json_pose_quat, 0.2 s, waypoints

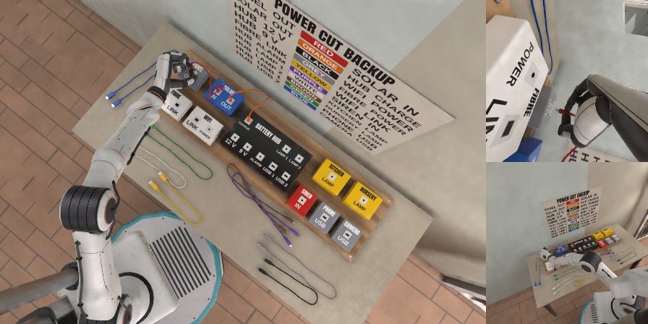R 644 599 97, 89 -7 -46, 11 99 6, 0, tips 26 52 154, 27 79 156, 9 64 89, -15 61 79, -31 59 72. Base. Camera 529 49 1277, 7 13 -99, 86 -51 0
{"arm": {"position": [0.644, 0.599, 0.097], "rotation": [0.521, 0.063, 0.851, -0.003], "gripper": 0.000, "thumb": [0.026, 0.052, 0.154], "index": [0.027, 0.079, 0.156], "middle": [0.009, 0.064, 0.089], "ring": [-0.015, 0.061, 0.079], "little": [-0.031, 0.059, 0.072]}, "base": [0.000, 0.000, 0.000]}

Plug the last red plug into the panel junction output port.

{"arm": {"position": [0.644, 0.599, 0.088], "rotation": [0.528, 0.060, 0.847, -0.007], "thumb": [0.027, 0.060, 0.150], "index": [0.027, 0.072, 0.153], "little": [-0.030, 0.059, 0.073]}}
